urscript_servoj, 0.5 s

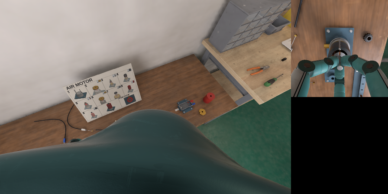R joints -102 10 99 -42 -110 -95, 76 347 116, -1 0 -100, -100 -5 1, 6, tips 0 -10 152, 10 6 153, -10 6 154. Torso joints 754. Base. Camera 91 9 868, 44 6 -90, 14 -99 0
servoj([-1.7823, 0.1678, 1.7220, -0.7336, -1.9134, -1.6609])
rq_move(245)
set_thumb([0.000, -0.010, 0.152])
set_index([0.010, 0.006, 0.153])
set_middle([-0.010, 0.006, 0.154])
set_torso([0.754])
set_base([0.000, 0.000, 0.0000])

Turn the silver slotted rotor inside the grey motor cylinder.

servoj([-1.7854, 0.1151, 1.7930, -0.7008, -1.7546, -1.8794])
rq_move(255)
set_thumb([0.000, -0.006, 0.150])
set_index([0.004, 0.003, 0.150])
set_middle([-0.003, 0.003, 0.150])
set_base([0.000, 0.000, 0.0001])
